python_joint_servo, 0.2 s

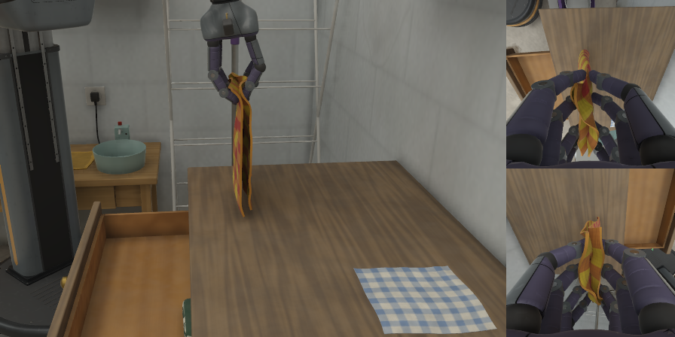R joints 82 17 -72 48 -105 87 -11, 795 -43 1050, 12 9 -99, -75 -65 -15, 1, tips 22 -9 176, 22 11 177, -22 8 177, -22 -12 176. L joints 78 22 -72 68 -113 94 82, 727 44 1035, 15 6 -99, 75 65 15, 0, tips 22 4 176, 22 -16 177, -22 -12 176, -22 7 175. Torso joints 704. Camera 1467 -866 1314, -57 73 -38, 79 62 1
right.servo_j([1.429, 0.295, -1.263, 0.846, -1.833, 1.525, -0.197])
right.gripper.move(0.001)
right.move_thumb(0.022, -0.009, 0.176)
right.move_index(0.022, 0.011, 0.177)
right.move_middle(-0.022, 0.008, 0.177)
right.move_ring(-0.022, -0.012, 0.176)
left.servo_j([1.368, 0.393, -1.259, 1.185, -1.980, 1.643, 1.438])
left.gripper.move(0.000)
left.move_thumb(0.022, 0.004, 0.176)
left.move_index(0.022, -0.016, 0.177)
left.move_middle(-0.022, -0.012, 0.176)
left.move_ring(-0.022, 0.007, 0.175)
torso.move(0.704)

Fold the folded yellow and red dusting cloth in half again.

right.servo_j([1.431, 0.269, -1.245, 0.818, -1.838, 1.452, -0.202])
right.gripper.move(0.000)
right.move_thumb(0.022, 0.027, 0.153)
right.move_index(0.022, -0.040, 0.141)
right.move_middle(-0.022, -0.041, 0.140)
right.move_ring(-0.022, 0.036, 0.143)
left.servo_j([1.397, 0.403, -1.279, 1.177, -2.025, 1.633, 1.426])
left.move_thumb(0.022, -0.030, 0.153)
left.move_index(0.022, 0.034, 0.143)
left.move_middle(-0.022, 0.037, 0.142)
left.move_ring(-0.022, -0.038, 0.142)
